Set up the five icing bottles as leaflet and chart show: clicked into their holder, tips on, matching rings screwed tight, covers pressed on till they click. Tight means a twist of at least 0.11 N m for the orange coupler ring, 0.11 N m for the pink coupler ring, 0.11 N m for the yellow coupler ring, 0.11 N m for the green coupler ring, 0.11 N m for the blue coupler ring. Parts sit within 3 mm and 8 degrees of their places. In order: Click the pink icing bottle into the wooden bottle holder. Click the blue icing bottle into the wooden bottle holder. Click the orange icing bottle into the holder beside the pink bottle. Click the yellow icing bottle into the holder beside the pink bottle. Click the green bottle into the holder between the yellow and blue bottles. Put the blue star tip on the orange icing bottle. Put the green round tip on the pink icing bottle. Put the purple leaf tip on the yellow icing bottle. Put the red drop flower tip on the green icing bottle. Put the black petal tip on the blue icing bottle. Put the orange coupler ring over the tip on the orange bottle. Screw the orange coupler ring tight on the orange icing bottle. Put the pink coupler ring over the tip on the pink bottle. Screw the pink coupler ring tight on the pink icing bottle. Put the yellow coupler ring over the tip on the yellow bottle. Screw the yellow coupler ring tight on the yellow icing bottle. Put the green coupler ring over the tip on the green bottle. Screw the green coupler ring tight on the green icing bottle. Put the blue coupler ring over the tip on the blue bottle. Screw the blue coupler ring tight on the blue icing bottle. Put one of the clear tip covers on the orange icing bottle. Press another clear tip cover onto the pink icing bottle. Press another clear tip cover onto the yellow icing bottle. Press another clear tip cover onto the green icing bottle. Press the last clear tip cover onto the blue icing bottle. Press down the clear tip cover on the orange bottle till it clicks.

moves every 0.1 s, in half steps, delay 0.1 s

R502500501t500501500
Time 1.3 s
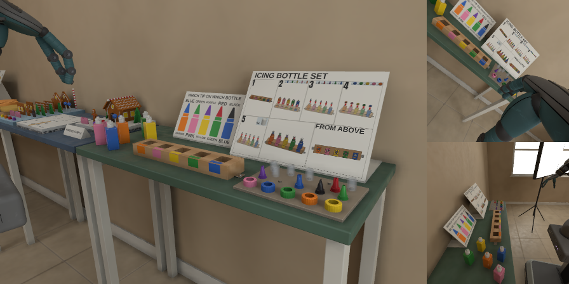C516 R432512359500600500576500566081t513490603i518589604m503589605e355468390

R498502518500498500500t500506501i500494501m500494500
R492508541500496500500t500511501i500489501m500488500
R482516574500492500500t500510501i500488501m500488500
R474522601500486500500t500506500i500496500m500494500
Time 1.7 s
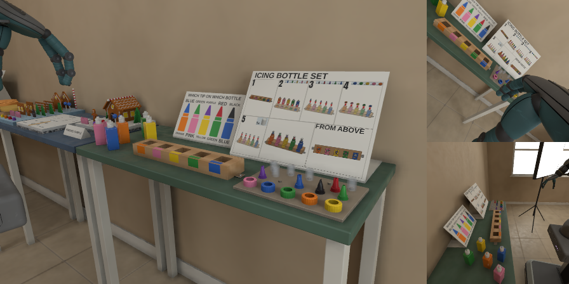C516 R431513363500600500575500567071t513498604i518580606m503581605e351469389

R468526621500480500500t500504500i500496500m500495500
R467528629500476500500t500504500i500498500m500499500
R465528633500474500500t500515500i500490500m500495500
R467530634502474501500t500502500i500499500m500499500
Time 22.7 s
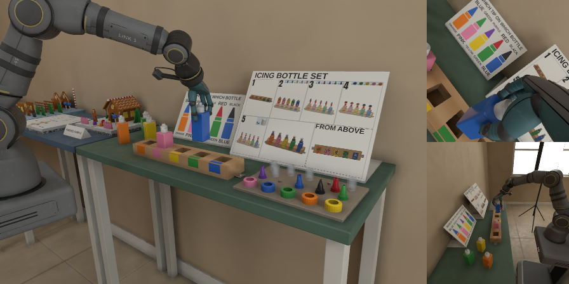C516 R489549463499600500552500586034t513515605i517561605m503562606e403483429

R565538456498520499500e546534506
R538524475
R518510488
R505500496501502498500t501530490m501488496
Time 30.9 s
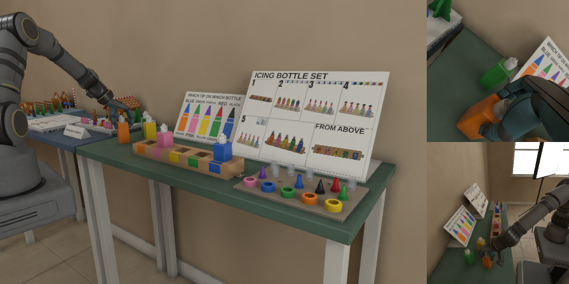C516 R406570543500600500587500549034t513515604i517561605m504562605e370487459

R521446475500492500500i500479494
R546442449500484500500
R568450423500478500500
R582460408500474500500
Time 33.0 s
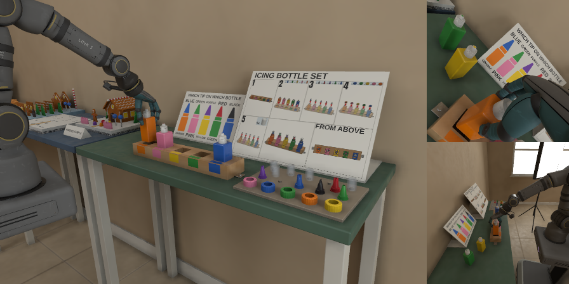C516 R440559504500600500563500578034t513514605i519561605m504561605e379475430

R503536499
R503538499
R503536499
R500532500
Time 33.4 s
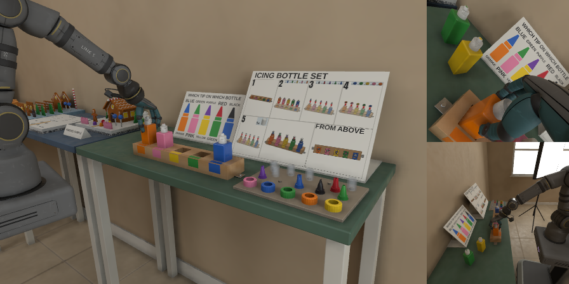C516 R440565504500600500563500578034t513514605i519561605m504561605e381476432

R501526498
R501518498
hold
hold
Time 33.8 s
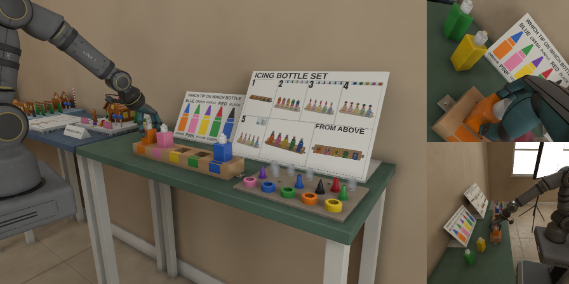C516 R440569504501600500563500578034t513514605i519561605m504561605e383477434

hold
Rt501516497i499489498m500494499
R501504498t500499500i500499500m500499500
R501502498i500501500m500501500
R501500498t500499500i500502500m500502500
Rt500499500i500502500m500502500
R500492500t500498500i500502500m500503500
R500472500500502500500t500493500i500508500m500508500
R501446503500506500500t500491500i499511500m500510500
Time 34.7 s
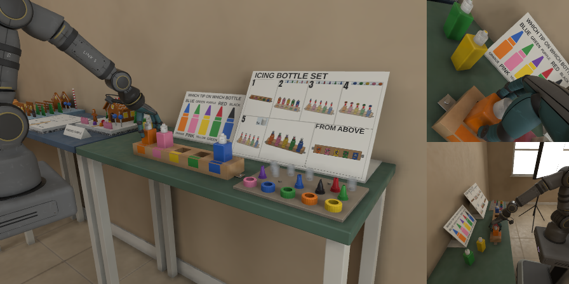C516 R440568504500600500563500578042t513511605i519564606m504565606e382477434

R498424518501516503500t500494500i499509500
R492414541501526503500
R486434575499534502500
R481464605498538499500
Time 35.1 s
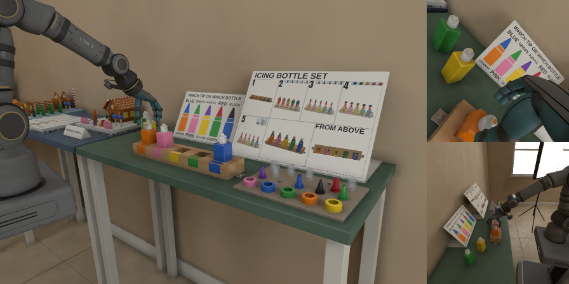C516 R439556508499600500570501571058t513504605i518574606m504574606e379476431

R477492626500538500500
R475502629501536498500
R477504612501532498500t500501500
R480504588501524498500
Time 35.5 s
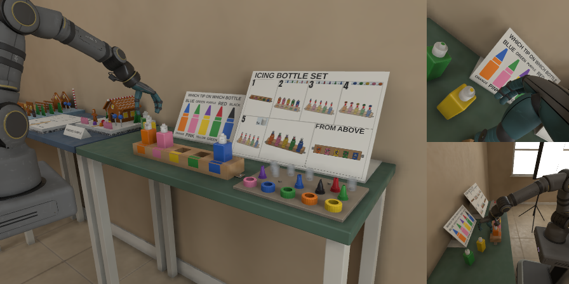C516 R436554526499600499583501556058t513504605i518574606m504574606e379480445

R489502553
R496500524502506501500
hold
hold
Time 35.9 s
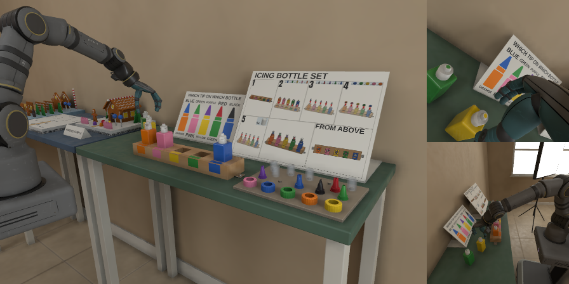C516 R433554538500600499588501547058t513504605i518574606m504574606e379485455

hold
R503518499
R503538499501498498500
R503558499
R503564499501496498500t500502500i500499500m500497500
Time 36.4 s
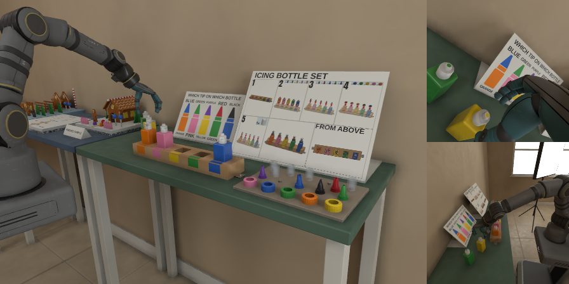C516 R433557538499600500588501547058t513504605i518574606m504574606e379485456

R503564499t500504500i500497500m500495500
R503556499
R503538499t500504500i500497500m500495500
Rt500504500i500497500m500495500
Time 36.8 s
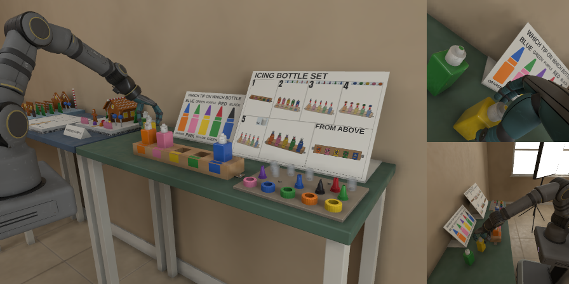C516 R433566538500600500588500548053t513507605i518573606m504571606e379488459

R503506499i500496500m500495500
Rt500504500m500494500
Rt500504500i500496500m500494500
Rt500504500i500495500m500494500
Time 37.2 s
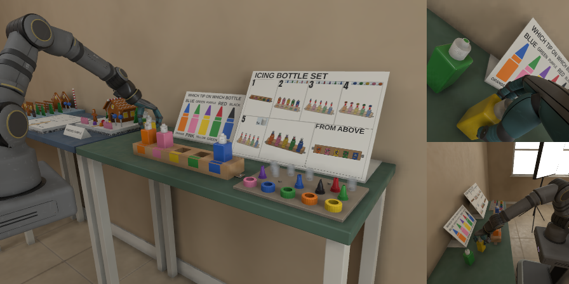C516 R433570538500600500587500548043t513511605i518568606m504564606e379489460

Rt500499500i500495500m500499500
Ri500494499m500500499
Ri500494499
Ri500494500
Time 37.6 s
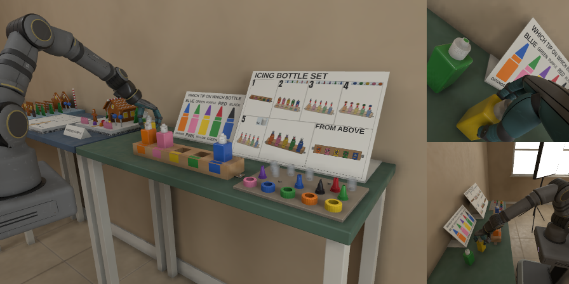C516 R433570538500600500588500548039t513511605i518563606m504562606e379489460

Rt500508499i500497499m500497499
Rt501520497i500491498m500493499
R498500499t502530492i499484495m500490497
Rt502531491i499482495m500490497
